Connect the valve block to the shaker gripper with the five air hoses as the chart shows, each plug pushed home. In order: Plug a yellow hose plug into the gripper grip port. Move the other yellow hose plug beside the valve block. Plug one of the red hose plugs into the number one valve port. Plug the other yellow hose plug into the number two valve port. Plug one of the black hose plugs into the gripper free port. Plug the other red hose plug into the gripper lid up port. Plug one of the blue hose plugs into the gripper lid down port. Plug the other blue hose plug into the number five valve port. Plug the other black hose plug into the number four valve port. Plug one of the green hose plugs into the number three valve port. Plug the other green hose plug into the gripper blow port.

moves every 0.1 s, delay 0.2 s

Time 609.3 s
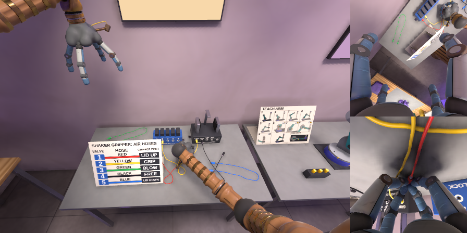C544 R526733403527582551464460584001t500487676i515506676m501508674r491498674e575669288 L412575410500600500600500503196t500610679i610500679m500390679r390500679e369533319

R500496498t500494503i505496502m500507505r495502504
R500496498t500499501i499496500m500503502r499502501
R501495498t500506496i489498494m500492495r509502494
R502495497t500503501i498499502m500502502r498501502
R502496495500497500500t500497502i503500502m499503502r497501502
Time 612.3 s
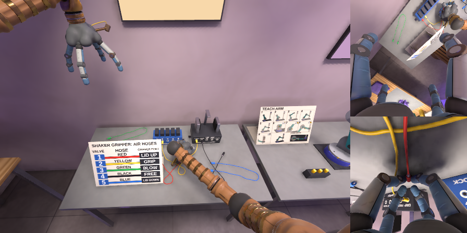C544 R525733402535582545481459589022t500480679i521500679m500521679r479500679e570667293 L412575410500600500600500503196t500610679i610500679m500390679r390500679e369533319

R501504499t500498501i500499500
R501505499
Rt500496502
R501504500i501497500
Rt500495502
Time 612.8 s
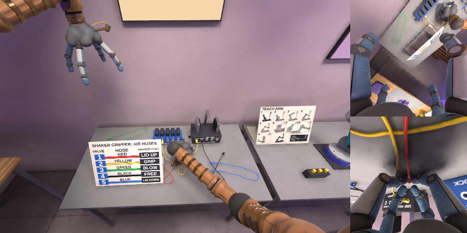C544 R525733403536582545481459589020t500482677i521502678m500521679r479500679e570667293 L412575411500600500600500503196t500610679i610500679m500390679r390500679e369533320

Rt500494503
Rt500498503m500498500r503500500
Rt500501502i501498501m500496500r505500500
Rt500502502m500496500
Rt500499501i498498500m500498499r503500499
Rt500503498i492497497m500493496r507500496
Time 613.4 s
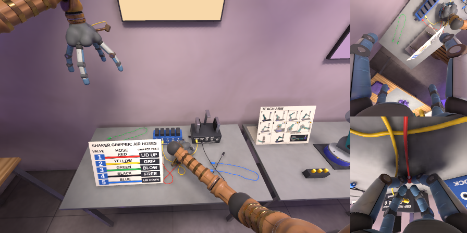C544 R525733403536582545481459589015t500484678i521502678m500519679r482500679e570667294 L412575411500600500600500503196t500610679i610500679m500390679r390500679e369533320

Rt500503498i491497496m500493496r507500496
R501502499i492496497
hold
R501500499
hold
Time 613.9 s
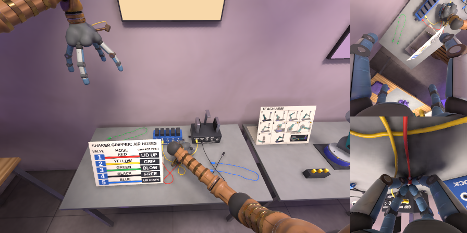C544 R525734403535582545481459589007t500486677i519505678m501512675r488500676e570667293 L412575411500600500600500503196t500610679i610500679m500390679r390500679e369533319

hold
hold
R501499499
hold
R502498499t500502499i494495497m499500500r501500500
Rt500501500i496496498m499501501r499500501
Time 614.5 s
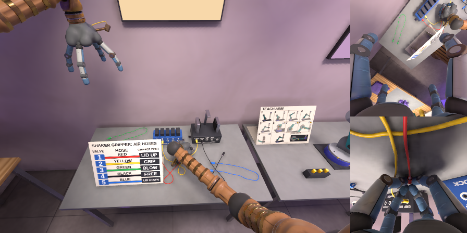C544 R525733403535582545481459589007t500485677i519505678m501512675r488500676e570667293 L412575410500600500600500503196t500610679i610500679m500390679r390500679e369533319

R501498499
R501497499
R501496499
R501496499
R501496498
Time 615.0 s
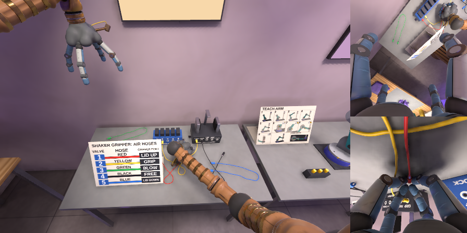C544 R525733402535582545481459589010t500484679i519504678m500513676r488500677e570667293 L412575410500600500600500503196t500610679i610500679m500390679r390500679e369532319

R501496498
hold
hold
R501499499
hold
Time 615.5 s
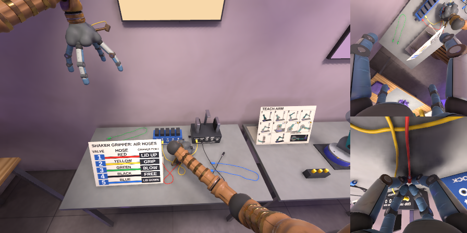C544 R525731402535582545481459589010t500484679i519504678m500513676r488500677e570667292 L412575410500600500600500503196t500610679i610500679m500390679r390500679e369533319

R501498499
R500497500501498500500
R500495500501496499500e504498503
R501492500501494498500
R502491502502493499500
R501492501502493501500
R502491501503493503500
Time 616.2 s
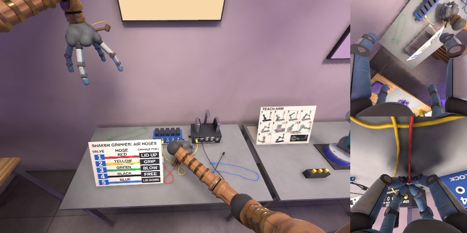C544 R525729403534581548475459587010t500484679i519504678m500513676r488500677e572667292 L412575410500600500600500503196t500610679i610500679m500390679r390500679e369533319

R501491502503493505500
R501492502503494506500
R501492503503494506500
R502493503502494506500
R502493502502494506500
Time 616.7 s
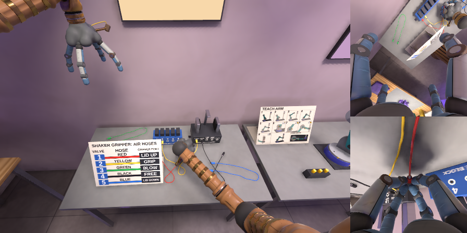C544 R524724405522580556467452581010t500484679i519504678m500513676r487500677e575670284 L412575410500600500600500503196t500610679i610500679m500390679r390500679e369533319

R502493502503494506500
R502492502503494506500
R502492502503494506500e506501493
R502493502503494506500
R503494503503494506500
